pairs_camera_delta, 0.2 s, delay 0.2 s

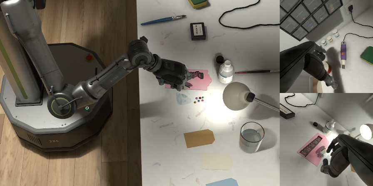R 130 -33 1764, 9 55 83, 100 -4 -8, 14, tips 20 33 128, 21 78 130, 7 52 89, -12 47 79, -26 46 71. L 227 -692 1994, 6 55 83, -100 5 4, 114, tips 18 13 147, 25 -124 148, 5 -125 149, -15 -125 145, -33 -123 122. Camera 1488, -6 -56 -83

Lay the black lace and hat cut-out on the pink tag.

R: position x=+9 y=+2 z=+19 rotation rx=-0.1 ry=+0.3 rz=+0.4 grip=-1 thumb thumb_x=+0 thumb_y=+0 thumb_z=+0 index index_x=+0 index_y=+0 index_z=+0 middle middle_x=+0 middle_y=+0 middle_z=+0 ring ring_x=+0 ring_y=+0 ring_z=+0 little little_x=+1 little_y=+0 little_z=+0 | L: position x=+0 y=+0 z=+0 rotation rx=+0.0 ry=+0.1 rz=+0.0
